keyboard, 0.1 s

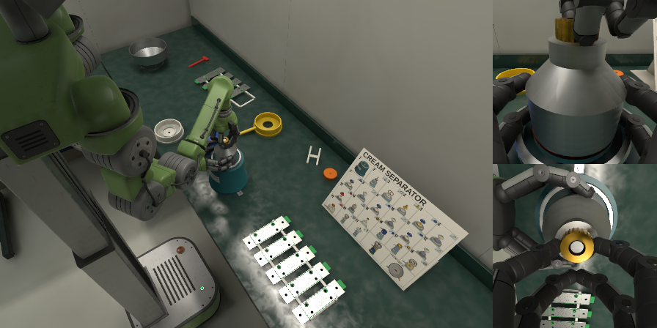R -97 884 846, 0 100 0, 78 0 63, 26, tips 18 -19 147, 18 23 147, -18 6 146, -18 -4 146. L -109 959 859, 89 10 44, 44 0 -90, 82, tips 18 48 147, 18 -49 146, -18 -48 147, -18 48 147. Base. Camera 1919, -2 77 64, 100 2 0

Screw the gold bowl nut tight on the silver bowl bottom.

R> a1 e4 x15 L> x15
